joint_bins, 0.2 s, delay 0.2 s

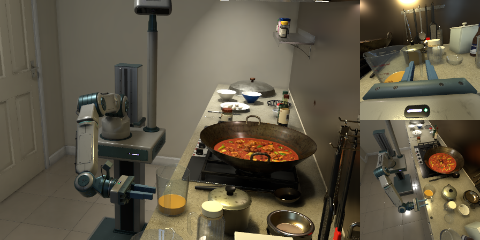R joints -5 70 15 62 86 73 51, 702 366 97, -1 100 0, 100 1 -4, 28. Torso joints 554. Camera 1737 652 691, -94 -18 -30, -20 98 3

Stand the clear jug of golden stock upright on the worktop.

131 128 127 129 127 131 127 66 128
